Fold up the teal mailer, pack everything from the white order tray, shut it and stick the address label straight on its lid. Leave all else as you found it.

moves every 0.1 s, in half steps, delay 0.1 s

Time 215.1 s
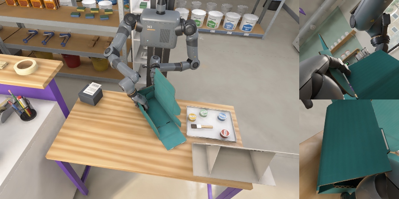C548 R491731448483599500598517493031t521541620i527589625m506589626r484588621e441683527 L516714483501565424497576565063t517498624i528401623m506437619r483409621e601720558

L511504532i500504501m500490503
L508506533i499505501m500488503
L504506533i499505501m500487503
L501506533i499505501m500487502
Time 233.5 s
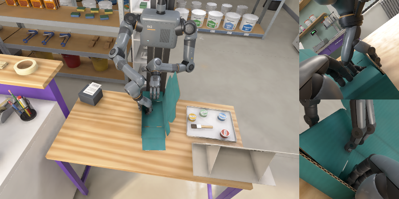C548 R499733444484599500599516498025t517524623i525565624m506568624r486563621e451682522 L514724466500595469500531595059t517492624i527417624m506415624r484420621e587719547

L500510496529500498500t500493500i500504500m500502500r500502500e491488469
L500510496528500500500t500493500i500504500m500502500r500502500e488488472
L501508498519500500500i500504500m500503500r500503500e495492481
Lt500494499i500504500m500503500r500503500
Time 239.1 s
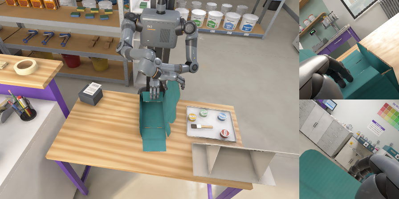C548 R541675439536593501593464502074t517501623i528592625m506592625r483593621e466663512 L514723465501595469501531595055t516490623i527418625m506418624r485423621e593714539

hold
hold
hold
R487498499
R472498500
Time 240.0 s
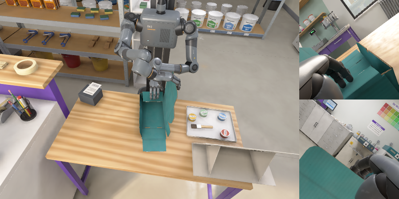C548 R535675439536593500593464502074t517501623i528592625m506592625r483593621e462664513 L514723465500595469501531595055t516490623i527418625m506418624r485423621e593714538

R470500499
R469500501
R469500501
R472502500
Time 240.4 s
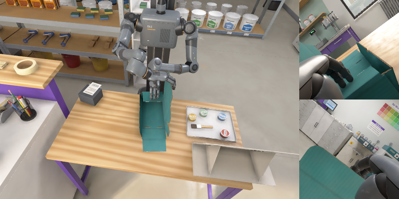C548 R528675439536593500593464501074t517501623i528592625m506592625r483593621e459665513 L514723465500595469501531595055t516490623i527418625m506418624r485423621e593714538

R484500500
R493500500
hold
hold
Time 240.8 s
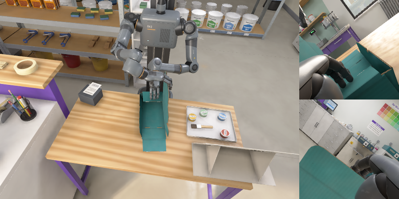C548 R524675439536593501593464502074t517501623i528592625m506592625r483593621e457666514 L514723465500595469501531595055t516490623i527418625m506418624r485423621e593714538

R498500496
R492500493
R492500493
R499498495
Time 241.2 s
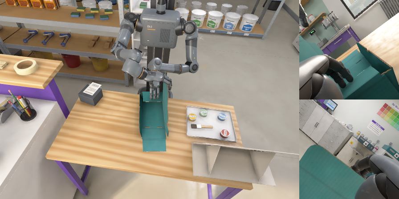C548 R523675438536593501593464501074t517501623i528592625m506592625r483593621e457665514 L514723465500595469501531595055t516490623i527418625m506418624r485423621e593714538

R506498497
R514498499
R517498499
R517500499
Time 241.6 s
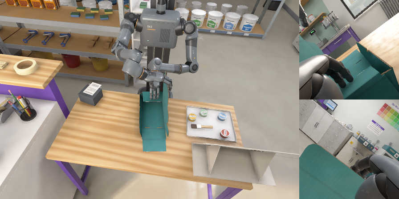C548 R524675438536593501593464502074t517501623i528592625m506592625r483593621e458664513 L514723465500595469501531595055t516490623i527418625m506418624r485423621e593715538

R518500501
R518498501
R517496499
R517498499
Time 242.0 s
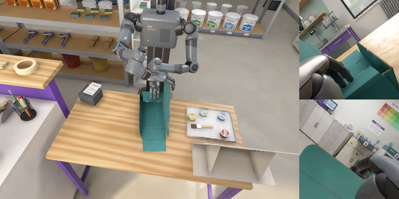C548 R528675438536593501593464502074t517501623i528592625m506592625r483593621e460664513 L514723465500595469501531595055t516490623i527418625m506418624r485423621e593715538

R519500500
R518500501500498500500
R516498500
R516496500
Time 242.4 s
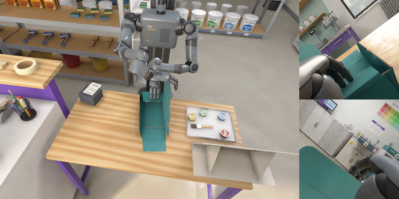C548 R532674438536593501593464502074t517501623i528592625m506592625r483593621e463663512 L514723465500595469501531595055t516490623i527418625m506418624r485423621e593715538

R514490499
R512482500
R506470501
R499464502
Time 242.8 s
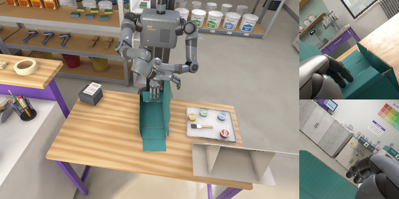C548 R535672437536593501593464502074t517501623i528592625m506592625r483593621e465661511 L514723465500595469501531595055t516490623i527418625m506418624r485423621e593714538

R480468502499500502500
R461480500e472488500
R440488499500500504500e463492504
R433492500e466496506 Le502496497
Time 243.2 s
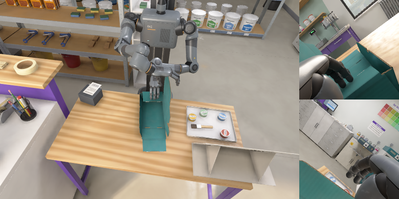C548 R531666438535594501594465503074t517501623i528592625m506592625r483593621e462658511 L514723465500595468501532595055t516490623i527418625m506418624r485423621e592715538

R458494501501500503500
hold
hold
hold
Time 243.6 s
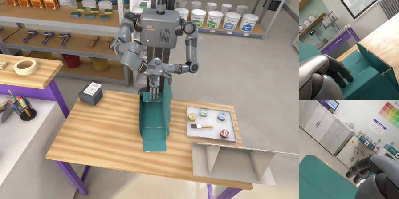C548 R521665438533594501594467502074t517501623i528592625m506592625r483593621e458657512 L514723465500595468501532595055t516489623i527418625m506418624r485423621e593714538

hold
hold
R475532492499500509500t500506500i499494500m500494500r500495500
R448564481500500519500t500512500i499489500m500489500r501489500
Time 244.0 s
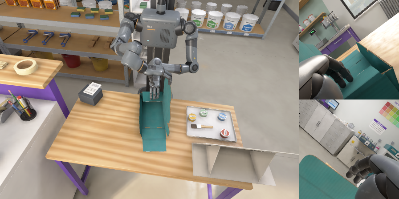C548 R522665438533594501594467502074t517501623i528592625m506592625r483593621e458657512 L514723465500595469501531595055t516489623i527418625m506418624r485423621e593714538

R440578476501500522500t500513500i499488500m500488500r501488500
R444576476499500521500t500503500i500499500m500499500r501493500
R449578484498500522500t501513499i500493499m500497499r501494500
R457578491499500521500t500502500i500496500m500496500
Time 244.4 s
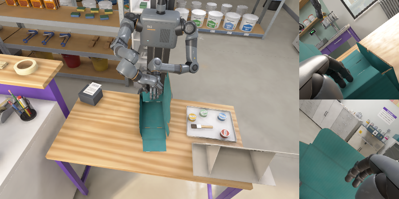C548 R509680433519598501598481503052t517513624i527581625m506582625r484581621e458657512 L514723465501595469501531595055t516489623i527418625m506419624r485424621e593714538

R460582493499500521500t500503500m500495500
R463582492499500521500t500502500i500498500m500499500
R466580491500500519500t501514498i499492499m500498499
R469580493499500518500t500499500i500501500m500499500
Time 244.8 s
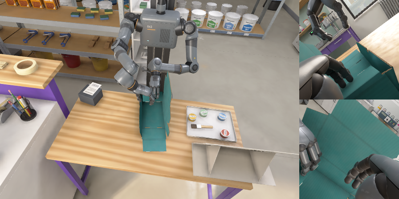C548 R500698431503600501600497503044t517517623i526577625m506579624r485578621e459660512 L514723465500595469501531595055t516489623i527418625m506418624r485424621e593714538

R481570496499500513500i500502500
R494560499499500509500
R502554501498500508500
R502554501499500506500
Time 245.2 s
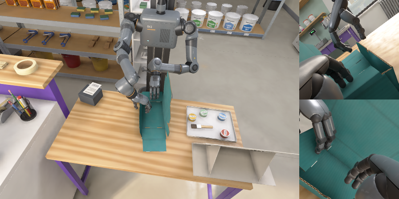C548 R495714430493600501600507503043t517517623i526577624m506578624r485578621e463663512 L514723465500595469501531595055t516489623i527418625m506418624r485424621e593714538

R502556501500500507500
R500552500
R500530500
R500508500499500502500
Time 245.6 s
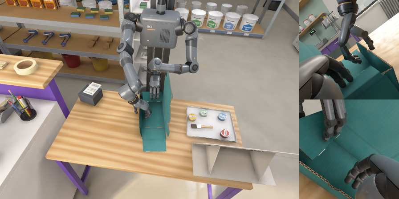C548 R495726431489599501599511503044t517516623i526577624m506578624r485578621e468665512 L514723465500595469501531595055t516489623i527418625m506418624r485424621e593714538

R500500500
hold
hold
hold
hold
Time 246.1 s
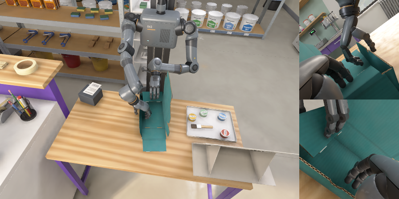C548 R495727431488599500599512502044t517516623i526577624m506578624r485578621e469665512 L514723465500595469501531595055t516489623i527418625m506418624r485424621e593714538

R503500499500500504500t500505500i500496500m500495500r500495500
R504500500499500509500
R507500500501500510500t500505500i500496500m500495500r500495500
R504500500501500510500t500504500i500496500m500495500r500495500
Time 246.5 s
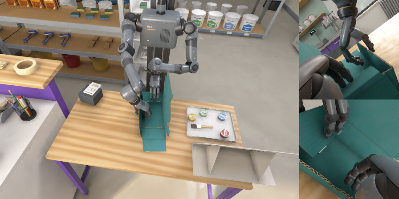C548 R496727431484599500599516502037t517520623i526574624m506574624r485574621e469665512 L514723465500595469501531595055t516489623i527418625m506418624r485423621e593714538

R507498500498500511500t500504500i500496500m500496500r500495500
R504500500498500511500i500496500m500496500r500495500
R504500500501500510500t500504500i500496500m500496500r500495500
R507500500501500510500t500498500i500496500m500496500r500495500
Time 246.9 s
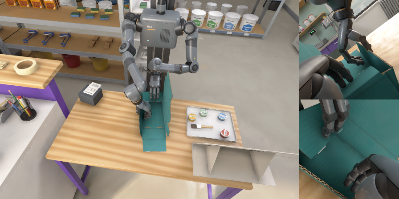C548 R496727431476597500597524502029t517523624i526569624m506569624r486568621e471665512 L514723465501595469501531595055t516489623i527418625m506418624r485424621e593714538

Rt500498500i500496500m500496500r500495500
Ri500496500m500495500r500494500
Ri500496500m500495500r500494500
Ri500496500m500495500
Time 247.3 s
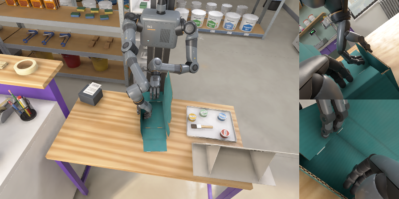C548 R497727430473596500596527503025t517522624i525564624m506563624r486561621e475663512 L514723465500595469501531595055t516489623i527418625m506418624r485424621e593714538

Ri500496500m500495500r500497500
Ri500496500
Ri500496500
Rt500507499i500499499
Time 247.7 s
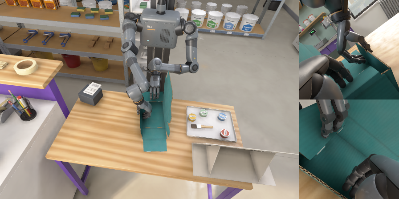C548 R497727430473596500596527502020t517522624i525560624m506558624r487557621e475663511 L514723465500595469501531595055t516489623i527418625m506418624r485424621e593714538

Rt501518496i500494497m500496498
Rt503529492i499488495m500493497r500496500
Rt504531488i499485494m500491496
Rt503522491
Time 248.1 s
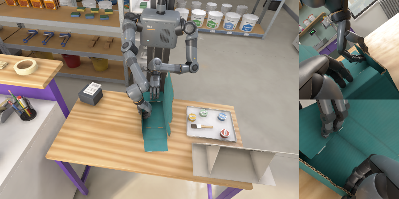C548 R497727430473596500596527502000t517537621i524553622m506555623r487556621e475663512 L514723465500595469501531595055t516489623i527418625m506418624r485424621e593714538

Rt503522490i499488495m500490496r500494497
Rt503521491
Rt503520492i499488496r500495498
Rt503518493i499490496m500491496r500498499
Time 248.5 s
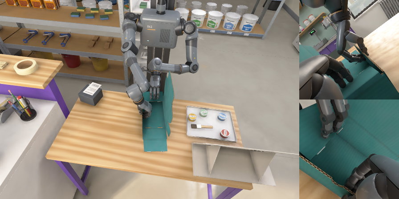C548 R497727431473596500596527503000t517537621i524552622m506553623r487553620e475663512 L514723465500595468501532595055t516489623i527418625m506418624r485424621e593714538

Rt502517494i499491497m500492497
Rt502514495i499493497m500494497r500499500
Rt501510497i500495498m500495498 L501502498t500498500i500501500
Rt501507498i500496499m500496498r500500501 L501504494512498500500t501494500i500504500m500502500r500501500
Rt501506498i500497499 L504508489523496500500
Rt501505499i500498500 L503510490528498500500t501493500i500504500m500504500
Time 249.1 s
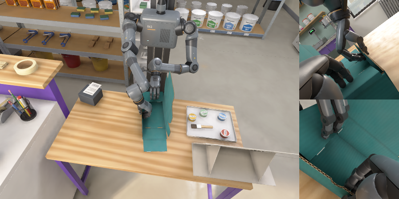C548 R497727431473596500596527503000t517536622i524552623m506553624r487553621e475663511 L514723465501596472500528596053t517489624i527419625m506419624r485424621e592714538

Rt501505499m500497499r500499500 L503510495526500499500t500493500i500503500m500504500r500501500
Rt501504499i500499500r500497499 L501506498516500500500i500503500
Rm500498499 Lt499494500i500503500m500503500r500501500
Rt501505499i500498499m500496499 Lt499496500i500502500
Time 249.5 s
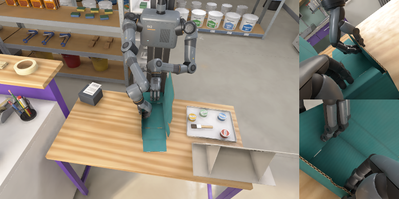C548 R497727430473596500596527502001t517535622i524552623m506553624r487553621e475663512 L515725464501599489500511599046t517485624i526422625m506422625r485425621e588714536

Lt499498500i500501500
Rr500499500 Li500499500m500501500r500501500
Rt501505499i500499500m500497499 Li500500499
Rt500504499 L498506499509500501500t500492499i500503500m500502500r500502500
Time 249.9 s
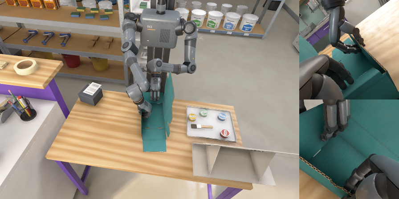C548 R497727430473596500596527503001t517534623i524552623m506552624r487552621e475663511 L515725464500599489499511599045t516485624i526423625m506423625r485426621e587714536

Rt500503499m500498499 L498510499519500500500t501486498i500507499m500504499r500502499
L500512500523500500500r500503499
Rt501502500i500500501 L500512500522500499500t502485498i499508499m500507499
R500502500t501502500m500499500r500499499 L500506500513502501500t501490499i500505500m500505500r500501500
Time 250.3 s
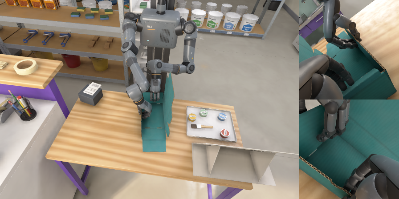C548 R497727431473596500596527503001t517533623i524552624m506552624r487552621e475663512 L514727465501600502499498600036t516479623i526428624m506426624r485428620e584714535

L501502498504500500500t501495499i500502500m500503500
Rt501501500i500500499 Lt501499500m500500501
Lt500501500i500499500m500499500
Rt501500500i500501500r500501500 L500502500t500499500
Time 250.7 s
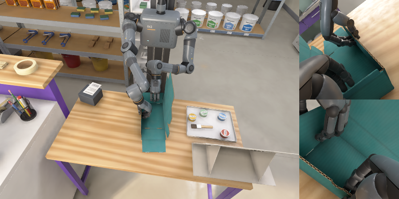C548 R497727431473596500596527503002t517533623i524552624m506552624r487551621e474663512 L514727465501600506499494600031t516477623i526430624m506429624r485429620e583713534

Ri500502501 L500506500507500500500t501492498i500503499m500502499e503494490
L499508502513500501500t501484497i499508499m500504499r500502500e503490483
L499508502516500500500t502482496i499510498m500505499e503490483
Rr500501500 L501508503514500499500t502482496i499511498m500507499r500502500e502492485
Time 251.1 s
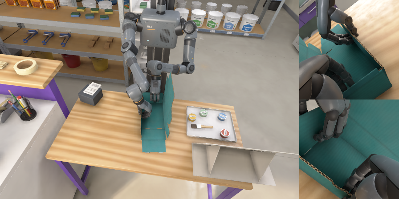C548 R497727431473596500596527503004t517532623i524554625m506552625r487552621e474663512 L514728466500599513499487599024t516472622i525432624m506431624r485430620e583712532

Rm500501500 L501506503509500501500t501489497m500506499e501496491
Lt500495499i500505499m500504500
Lt500500501i500502500m500502500
Rt499500500m500499500r500501500 Lt500503501i500501500m500501500
Lt500501500i500503499
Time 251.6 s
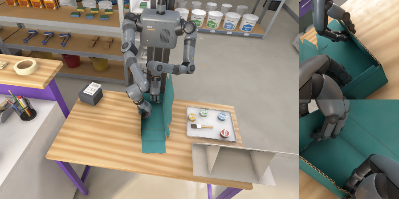C548 R497727431473596500596527503005t518532623i524554625m506553625r487552621e474664512 L514729467500598518499482598016t516468622i525435624m506435624r485431620e584711530

Lt501489497i500508498m500503499r500501500
L500502504t503477491i499514496m500506498r500503500
Rr500501500 L500500504t503475491i499514496m500507498
Lt503476490i499516494m500509497r500503499
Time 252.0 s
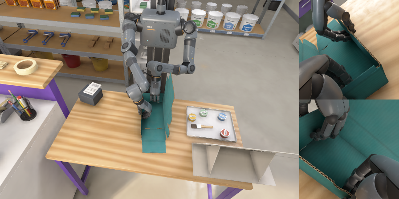C548 R497727431473596500596527503005t517532623i524554625m506552625r487553621e474664512 L514729467500598518499482598013t516467622i525437623m506436623r486432620e584711530

Rt501500500 Lt503478491i499517494m500510497r500503499
hold
Rr500501500 Li499517494m500510497
Lt504479491m500510496r500501500
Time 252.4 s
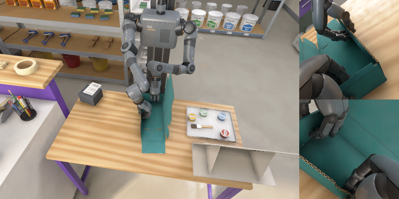C548 R497727430473596500596527503005t517531624i524554625m506552625r487554621e474664512 L514729467500598518499482598007t516463621i525439623m506438624r486436620e584711530

Li499517493m500511496r500501500
Rt500501500
Rr500501500
Lt504478491i499517493r500501500
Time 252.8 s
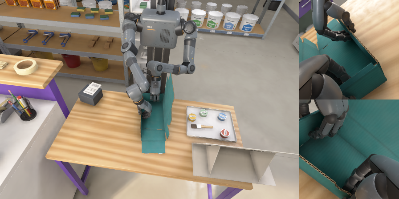C548 R497727430473596500596527503005t517531624i524554625m506552625r487555621e474664512 L514729467500598518499482598007t516463621i525440624m506439624r486437619e584711530

L499500502
L501498503
Rr500501500 Li499517493m500511495r500501500
hold
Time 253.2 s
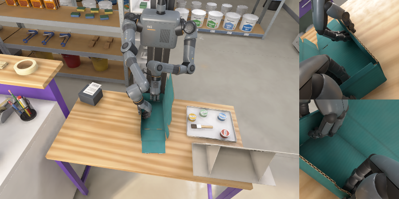C548 R497727430473596500596527503005t517531624i524554625m506552625r487556621e474664512 L514729467500598518499482598006t516462621i525440624m506439624r486438619e584711530

L499500502
hold
Rr500501500 L500502500i499518493m500512494r500501500
L500504500
L500508500
L500508500
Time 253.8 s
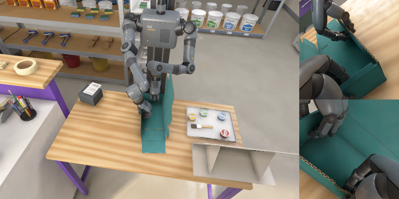C548 R497727430473596500596527502005t517532624i524554625m506552625r486557621e474664512 L514729467500598518499482598006t516462621i525441624m506440624r486439620e584712531

Rr500501500 L502510501
hold
hold
hold
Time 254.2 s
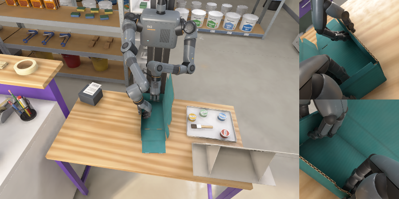C548 R497727431473596500596527502005t517531624i524554625m506552625r486558621e474664512 L514729467500598518500482598005t516462621i525442624m506441623r486439619e584712531

R500482500500500493500 L502506501t502484495i499511496m500509496
R499464502501500487500e450506503 Lt502490498i500508497m500508497r500500501
R496454502500500484500t500499500i500501500m500501500r500501500e452498502 L499504502t501493499i500506498m500506497r500499501
R499454502500500484500t500498500i500502500m500503500r500502500 Lt501495499i500504499m500505498
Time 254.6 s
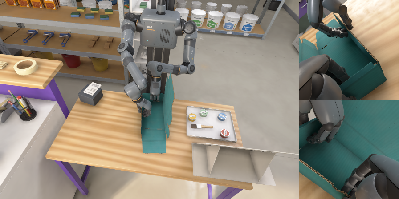C548 R497722431479598500598521502005t517531624i524554625m506552625r486558621e468665512 L514729467500598518499482598006t516464622i525442623m506441623r486439620e584712531

R501456503500500484500t500497500i500503500m500504500r500503500 Lt501496499i500502500m500503499
R502454504500500484500t500497500i500504500m500504500r500503500 Lt501497499i500501500m500501500
R509440505501500479500t500492500i501511500m500512500r499508500 L500502500t501498500
R518424508501500475500t500488500i501516500m500515500r499510500 Lt501499500i501500500m500501500
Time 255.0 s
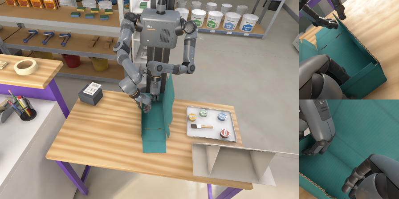C548 R498712431492600500600508503012t517528624i524558625m506556625r486562621e462664512 L514729467500598518500482598008t516465623i525441624m506441623r486438620e584711531

R528414512501502470500t500484500i502518500m500518500r499515500 Lt501499500m500500501
R530410513501500470500t500483500i502518500m500518500r498518500 Lt501499500
R532410512501500470500t500482500i502518500m500516500r499515501 Lm500499500
R533414510501500470500t500485500i501516500m500518500r499516500 Lt500500499i500499500r500499500
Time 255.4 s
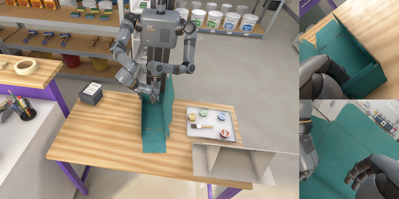C548 R505692434513599500599487502052t517510624i527579625m506578625r484580621e456664513 L514729467500598518500482598010t517467623i525440624m506440625r486438620e584711531

R536418510500500472500t500491500r499510500
R539422509500500477500t500498500e499486497
R547428507501500482500t500502500e508482495 Lt500496499i500503499m500501500
R554434506501500487500e516482493 Lt501491498i500505498m500503499
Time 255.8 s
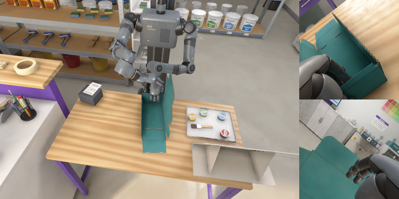C548 R513674436532595500595468502076t517499624i528592625m506592625r483592621e455662513 L514730467500598518500482598012t516468623i525439624m506439624r486437620e584711531

R557450506500500488500 L502498501t501486497i500508498m500504499r500501500
R555464505499500490500
R554488504 Lt501490497m500504498
R549506503 Lt501493498i500505498m500505498
